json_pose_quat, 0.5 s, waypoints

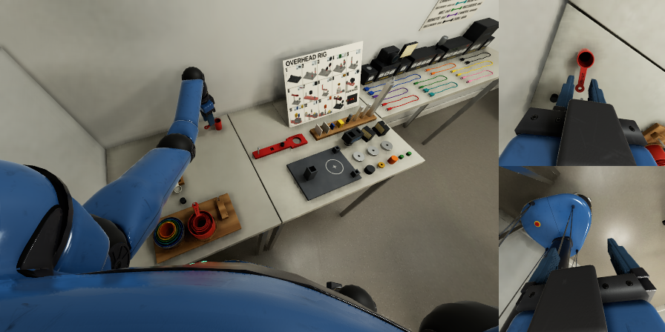R 123 -215 -6, 0 0 -100, 0 -100 0, 94. L 709 332 82, 8 -6 -99, -60 -80 0, 30. Base. Head 12 58. Camera 98 14 748, 52 11 -85, 21 -98 0
{"right": {"position": [0.123, -0.215, -0.006], "rotation": [0.000, 1.000, 0.000, 0.000], "gripper": 0.094}, "left": {"position": [0.709, 0.332, 0.082], "rotation": [0.017, 0.948, -0.315, 0.048], "gripper": 0.030}, "base": [0.000, 0.000, 0.000], "head": [0.209, 1.011]}

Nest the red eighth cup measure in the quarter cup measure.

{"left": {"position": [0.710, 0.330, 0.062], "rotation": [0.016, 0.948, -0.316, 0.049]}}
